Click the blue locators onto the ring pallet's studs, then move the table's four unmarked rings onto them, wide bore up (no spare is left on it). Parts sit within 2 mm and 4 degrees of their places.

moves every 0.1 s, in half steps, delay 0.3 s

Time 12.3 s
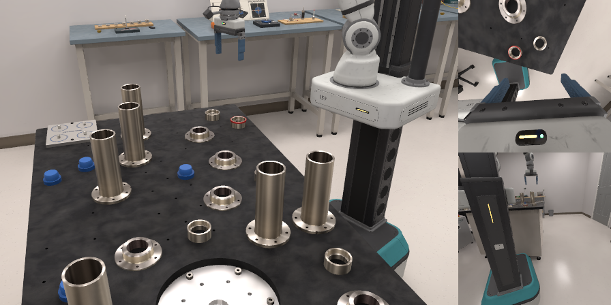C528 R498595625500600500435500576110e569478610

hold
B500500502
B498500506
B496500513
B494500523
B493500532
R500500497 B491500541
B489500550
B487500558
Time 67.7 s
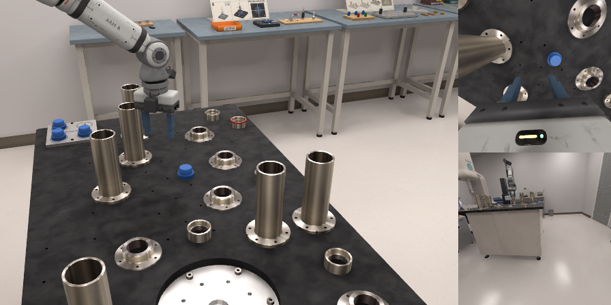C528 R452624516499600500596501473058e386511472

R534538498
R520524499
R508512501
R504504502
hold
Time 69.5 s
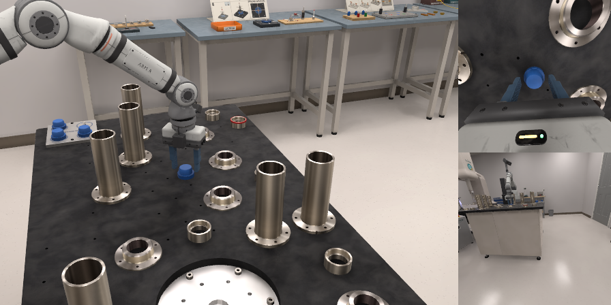C528 R467647514500600500596500471058e401537475

R500500500500500500490
R500500500500500500490
R500500500500500500490
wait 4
R497474505
R493448513
R482424535
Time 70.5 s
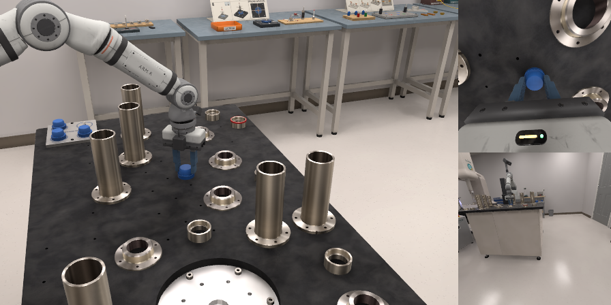C528 R467648514500600500596500471037e401537475

R471418554
R467414568
R465414572
R464414573
R461416573
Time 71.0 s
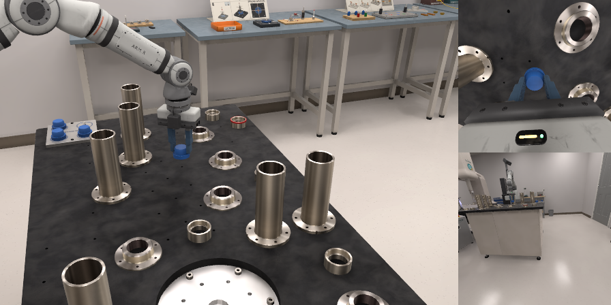C528 R462633522500600500596500471037e396530476

R455418572
R448424573
R441430573
R432436572
R426444570500498500500
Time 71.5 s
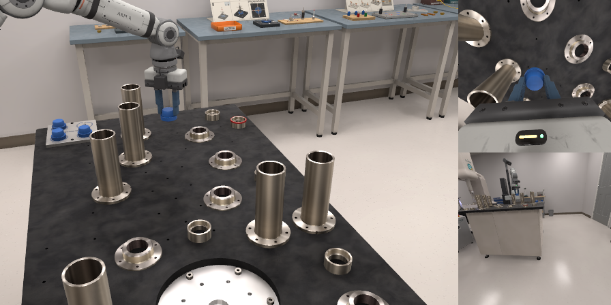C528 R452612541500600500596500471037e387523483

R419450568
R411462564
R405470561
R400482557
R398490559
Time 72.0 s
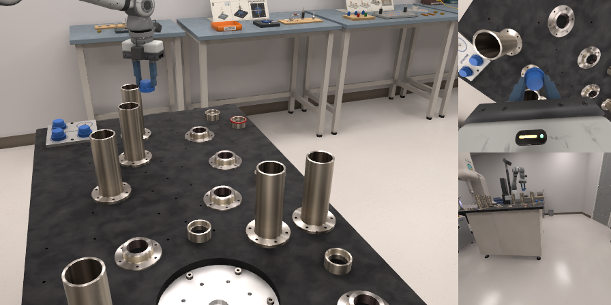C528 R433597559501600500596499472037e376518490

R398502559
R400516557
R404532557
R409544556501498502500
R415556553
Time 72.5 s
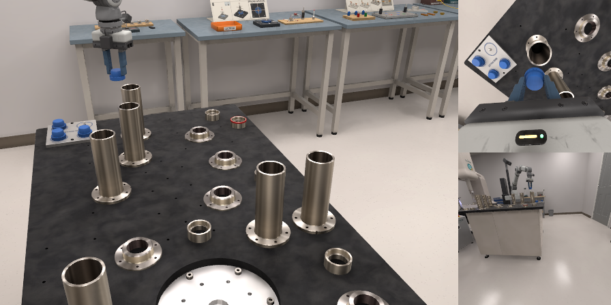C528 R408594574501600500596499472037e363514496

R419566550
R427578546500500500500
R434584545
R437588543
R442588539
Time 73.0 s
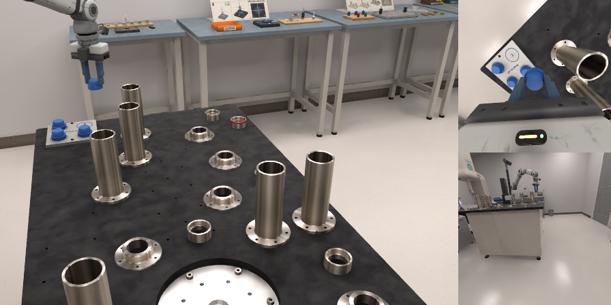C528 R385608588500600500596500473037e353519505

R450580533
R460570527500498500500
R474552519
R486536508
R495518504
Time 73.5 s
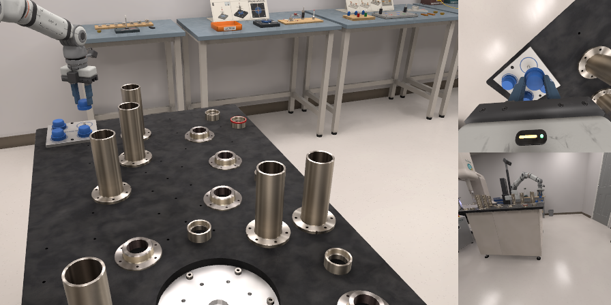C528 R371630598500600499596500473037e347534515

R497508500
R498502501
hold
hold
hold
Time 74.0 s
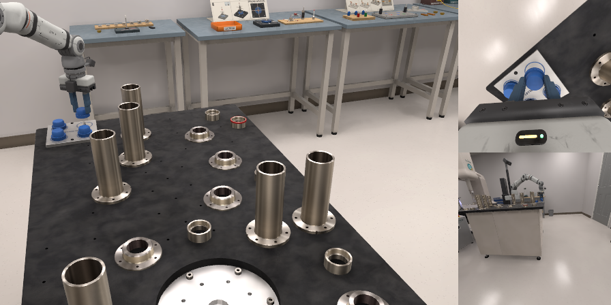C528 R368637600500600499596500474037e345541518

R500510500
R502520499
R502526499
R502526499
R500524500
R500522500
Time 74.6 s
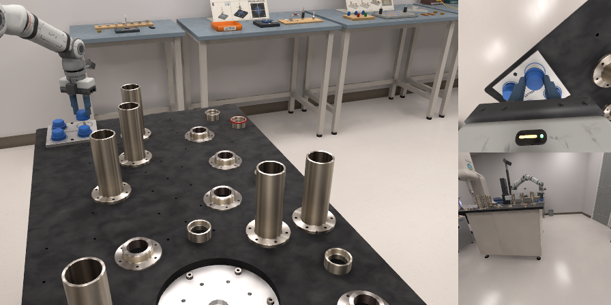C528 R368640600500600499596500474037e345542518

R499526498
R499534498
R500538500
R500548500500500500500
R500550500
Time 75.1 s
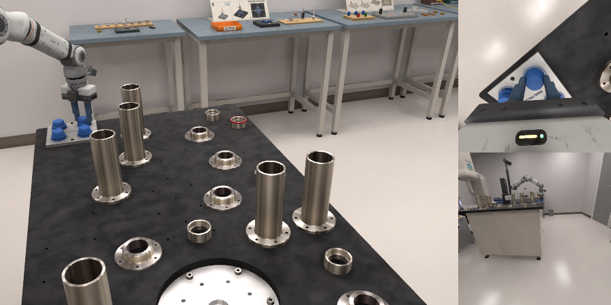C528 R368645600500600500596500474037e346546519

hold
R499546498
hold
R499542498
R499522498
R500500497
R500494497
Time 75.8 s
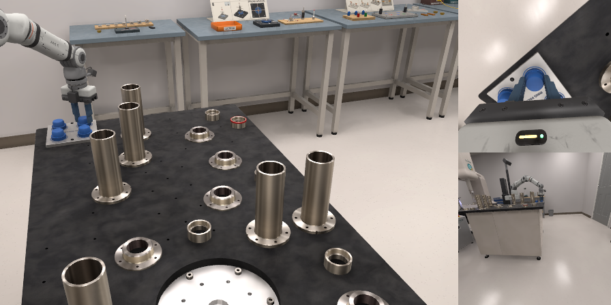C528 R368646600500600501596500473038e346547520

R500490497
R502488499
hold
hold
R502488499500500500520
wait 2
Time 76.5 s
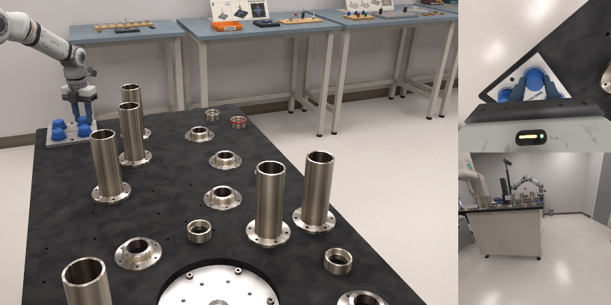C528 R368646600500600500596500473038e346546519

hold
hold
hold
R499496498
R503478495500502500500
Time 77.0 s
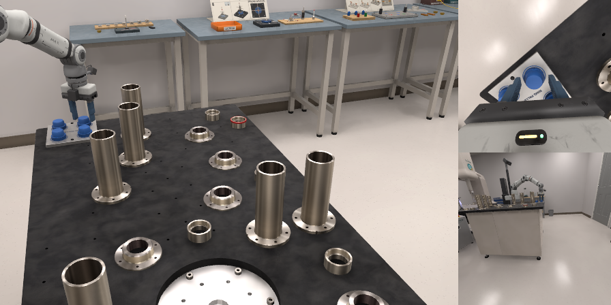C528 R368644600500600500596500473058e346545519

R511454488500504500500
R530434473504510499500
R548428454506516498512
R560426444507520497500
R563424441507522497500
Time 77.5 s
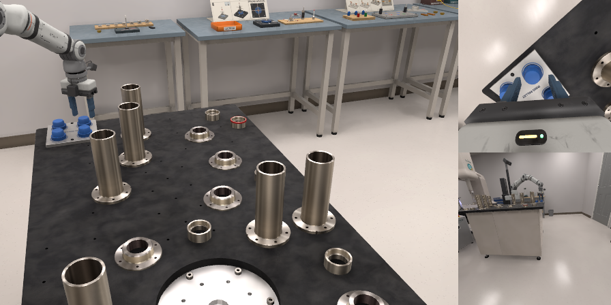C528 R370638598500600501596500472058e346541518

R563426441507522497500
R565426440507520497500
R566430439505518496500
R572432439505518496500
R576440439506518495500
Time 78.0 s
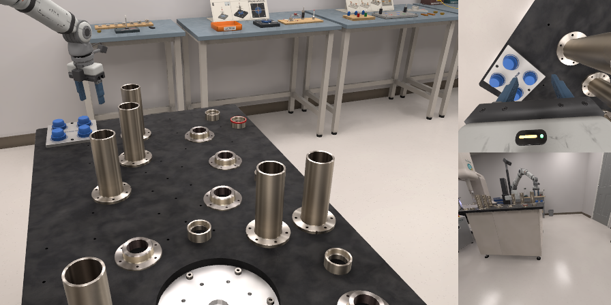C528 R385620584504600508589500455070e351519505

R582444439506518495500
R587454443506518495500
R594462445506518495500
R598476447506518495500
R602484448507518492500
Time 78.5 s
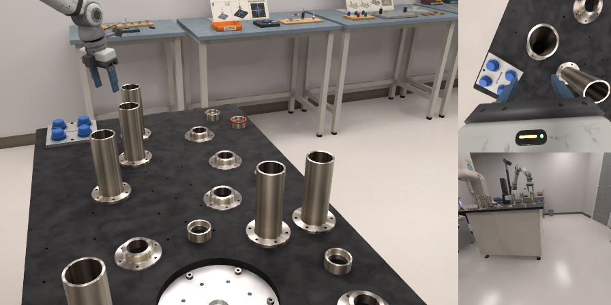C528 R404604568509599512581500441070e357504491

R605498452507516492500
R606506456507516492500
R607516457505516493500
R607520460505516493500
R605526459507514492500
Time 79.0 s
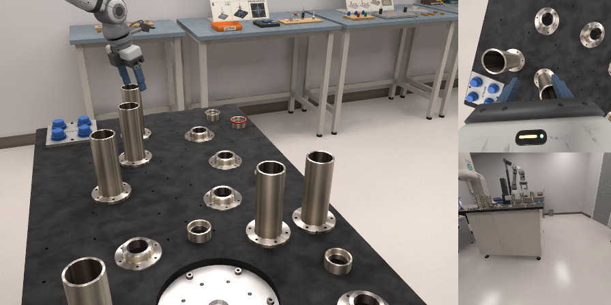C528 R430599555516597517571500430070e366502482

R605528459507514492500
R603532456507514492500
R602534454505514491500
R599536451505512491500
R598538452505512491500
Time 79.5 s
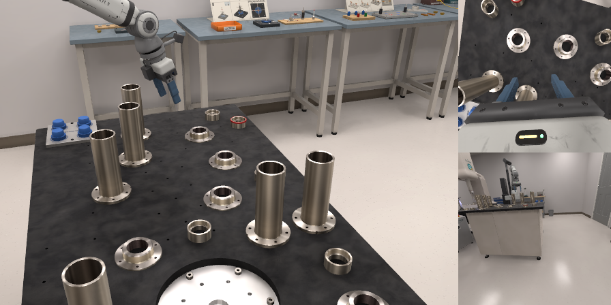C528 R457605545524595519561500421070e378509479

R596542451505512491500
R595542449505512491500
R594542448505512491500
R593544446505512491500
R591548447505512491500
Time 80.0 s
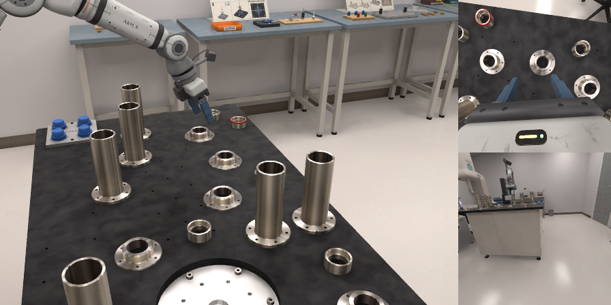C528 R482615532533592520552500415070e392521475

R591548447504510489500
R591548447504510489500
R587546448504508489500
R576542454504508492500
R562536463502506493500
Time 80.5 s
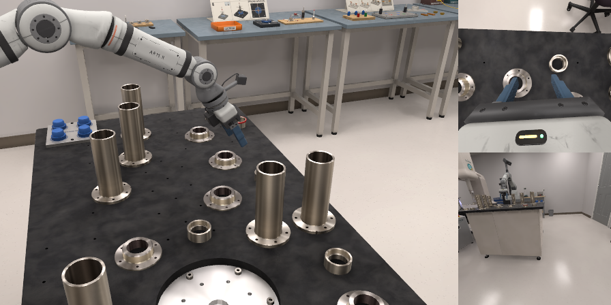C528 R506627519542588520543500410070e404537469

R542528476502504493500
R529522485502504496500
R515510493
R506508498
R503500500500500497500
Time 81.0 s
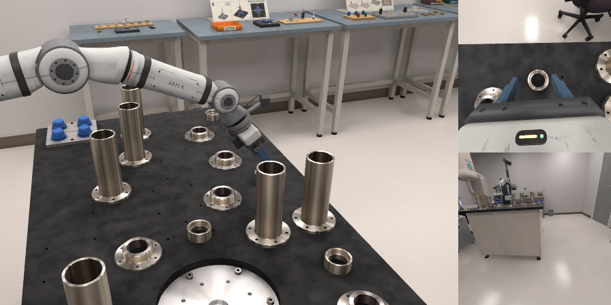C528 R522637509548585520538500408070e412556464

hold
hold
hold
R499514498
R499530496
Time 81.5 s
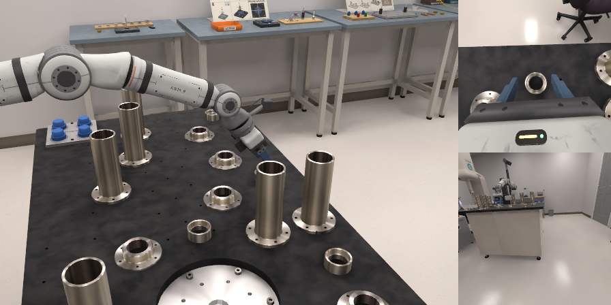C528 R524638509549585520538500407070e413560464

R499542496
R502540499
R500534500
R500528500500500500460
R500516500500500500460
R500508500500500500460
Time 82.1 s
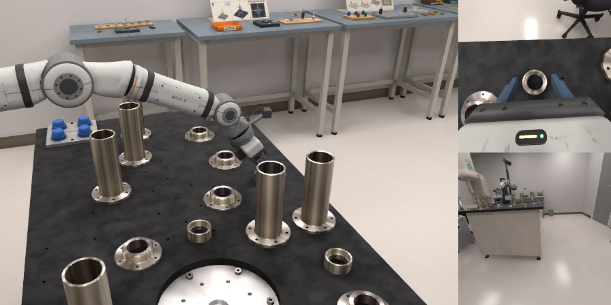C528 R524645508549585520538500407070e413565463

R500502500
R500500500500500500460
R500500500500500500490
R500500500500500500490
R500500500500500500490
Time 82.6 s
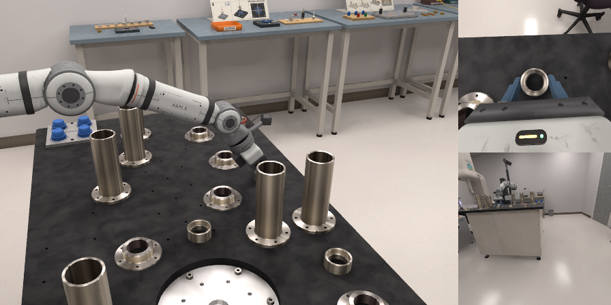C528 R524649508549585520538500407056e413569464

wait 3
R495478504500498500500
R489456509500494500500
R469438522500484500500
R445442534500476500500
R428444548500470500500
R417448554500468500500
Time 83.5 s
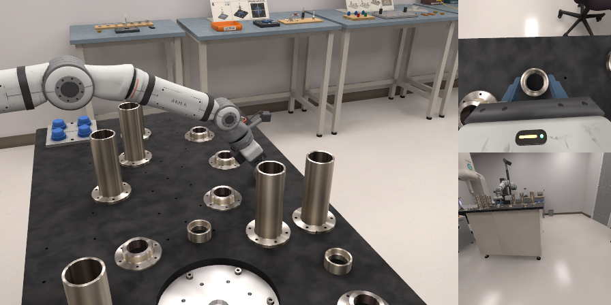C528 R523645509549585521539500408055e413564464

R413450557501466502500
R410450560500464503500
R408452561498464501500
R405454561500464500500
R405454561500466500500
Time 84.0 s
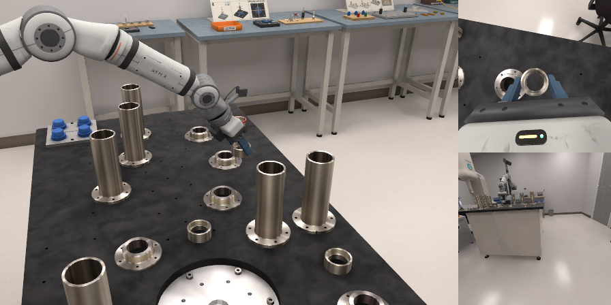C528 R505632520543584532561500421055e406538466

R405454561501466502500
R405456561501466502500
R404456559501464502500
R404456559500464500500
R403456558500466500500
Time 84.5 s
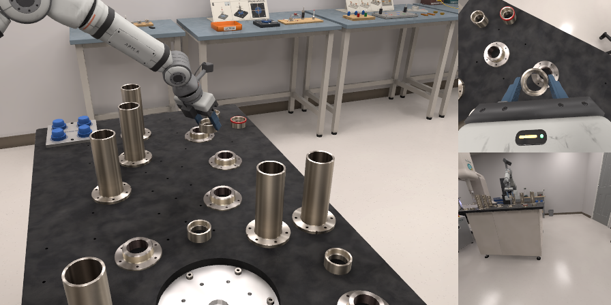C528 R481620536531585543582499443055e395521470

R401458556500466500500
R401458552500466503500
R399460550500466503500
R398462549500468500500
R394464544500468500500
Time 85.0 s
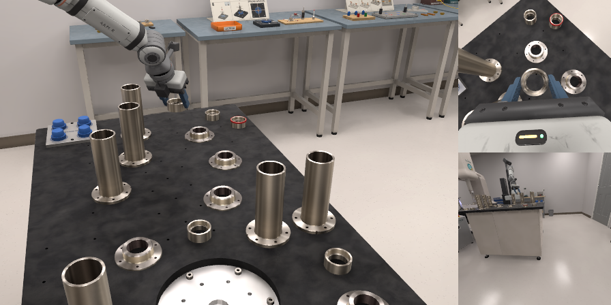C528 R456609550517585550595499470055e384510474

R392466538500468500500
R390472529501468502500
R385482523501468502500
R384496522500468500500
R385512526500468500500
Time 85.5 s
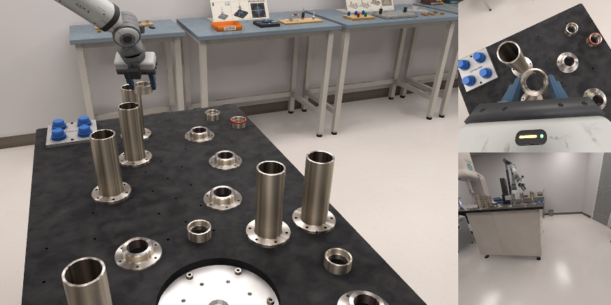C528 R430600562501585553600499498055e372502476

R390524532500468500500
R395534536500468503500
R399542540500468503500
R403546542501468502500
R404550544500468500500
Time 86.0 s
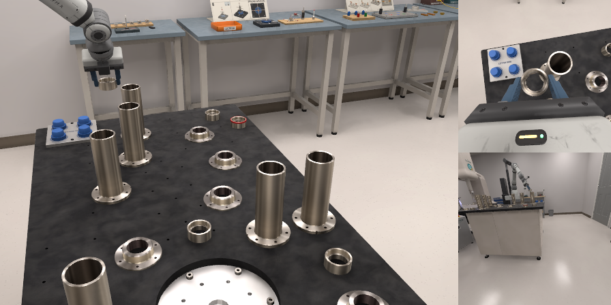C528 R401601569487585551597499526055e362497479

R406552542500470500500
R407556544500470500500
R410556544500470500500
R413556545501470502500
R416554542501472502500
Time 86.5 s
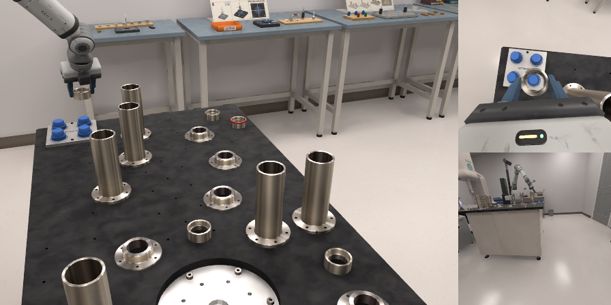C528 R375613580473585545585500552055e357504491

R426550536501476502500
R439542529502480499500
R458532521502486499500
R473522514500490500500
R487512506
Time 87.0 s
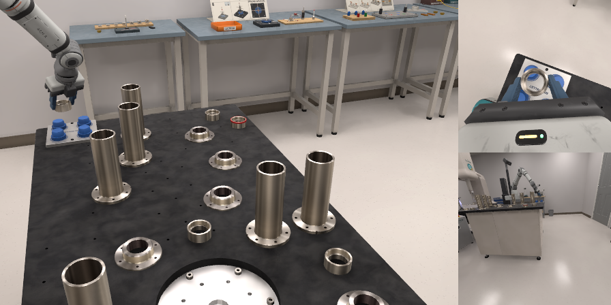C528 R354628591462585536570501572055e351517504

R494506502500496500500
R497500500
hold
hold
hold
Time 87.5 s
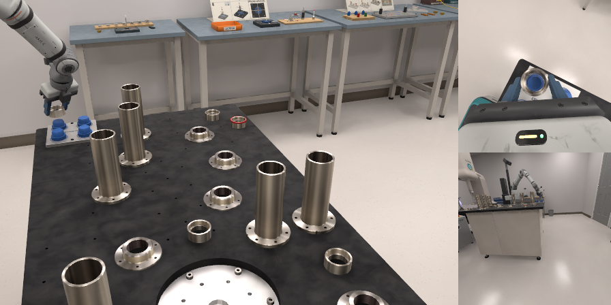C528 R347633594459585533564500577055e348522508

hold
R502508499
R500518497
R500526497
R500524497
R502524499
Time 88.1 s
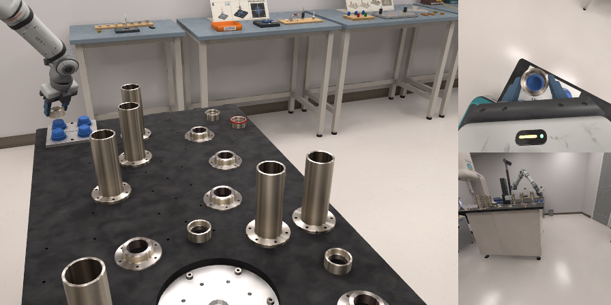C528 R347635594459585533563500578055e348522509

R502522499
R500518500
R500514500
R500510500
R500506500501500502514
